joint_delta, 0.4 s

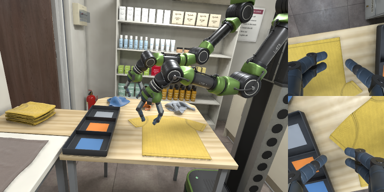R joints -21 39 53 -23 -58 -141, 720 -14 182, 0 0 -100, -98 19 0, 34, tips 0 -26 146, 12 25 147, -12 25 147. L joints 10 18 86 17 -68 154, 641 292 181, 0 0 -100, 97 -26 0, 34, tips 0 27 145, 12 -25 146, -12 -25 146. Torso joints 781. Base. Camera 706 966 534, -5 -94 -34, -100 2 8

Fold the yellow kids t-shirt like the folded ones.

R500500493499507503499t500500500i500500500m500500500 L500500494501506498501t500500500i500500500m500500500 T459 B500500500
